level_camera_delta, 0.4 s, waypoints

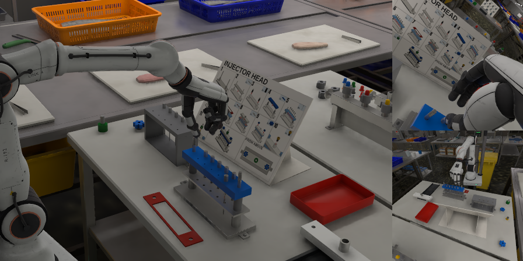R 49 739 1432, 7 100 4, 83 -8 55, 24, tips 21 44 177, 34 89 178, 9 89 178, -14 57 94, -30 56 84. Base. Camera 1811, 2 46 89, 100 -4 0

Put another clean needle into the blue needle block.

R462513654500500502500t500500500i500500500m500500500l500500499 B500500500
